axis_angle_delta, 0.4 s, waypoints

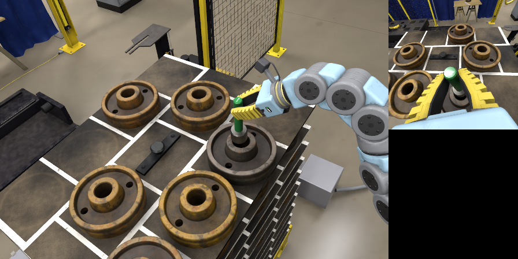R 825 -224 1375, 80 13 -59, 24 -96 11, 19. Camera 499 306 1969, 46 -50 -73, -80 -59 -11

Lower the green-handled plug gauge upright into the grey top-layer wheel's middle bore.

position: -0.5 -0.2 -0.2; rotation: -0.61 -0.79 -0.08 0.2; gripper: 0.6
